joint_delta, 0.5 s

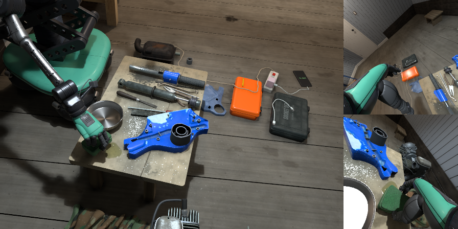R joints -3 29 21 67 44 -21 -2, 339 -581 49, 0 1 -100, 83 -56 0, 47, tips 15 12 125, 24 73 125, 6 75 126, -10 41 62, -21 40 56. L joints 66 -1 -50 94 4 -99 51, 592 -76 426, 0 0 -100, -100 0 0, 96, tips 15 12 123, 21 -106 124, 4 -106 125, -13 -107 122, -28 -104 102. Torso joints 69. Camera 590 -1219 929, 1 68 -74, 99 8 8

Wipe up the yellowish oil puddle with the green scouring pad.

R646318683513096388728486t500504500i500498500m500498500r500500502l500500502
